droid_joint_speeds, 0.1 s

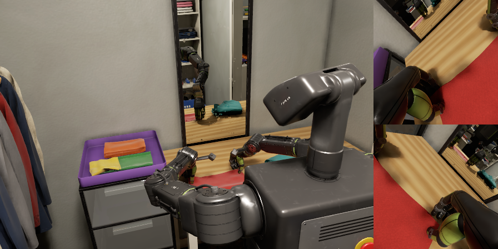R joints 74 11 -88 41 64 -39 24, 709 -83 817, 6 1 -100, 96 27 6, 25, tips 15 27 124, 21 66 125, 4 66 125, -13 67 122, -27 69 110. L joints 68 21 -77 54 49 -46 35, 695 146 816, 7 -1 -100, -99 14 -7, 24, tips 15 -27 124, 21 -66 125, 4 -66 126, -13 -67 122, -27 -68 110. Torso joints 405. Base. Camera -412 358 1580, 90 -17 -40, -21 -98 -6

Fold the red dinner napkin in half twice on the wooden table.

[-0.07, 0.12, -0.03, 0.23, -0.41, 0.32, 0.42, 0.60, 0.002, -0.022, -0.002, 0.000, 0.000, 0.000, 0.000, 0.000, 0.000, 0.000, 0.000, 0.000, 0.000, 0.000, 0.000, -0.06, 0.07, -0.06, 0.17, -0.44, 0.21, 0.37, 0.61, 0.000, 0.000, 0.000, 0.000, 0.000, 0.000, 0.000, 0.000, 0.000, 0.000, 0.000, 0.000, 0.000, 0.000, 0.000, 0.000, 0.000, 0.000, 0.00]
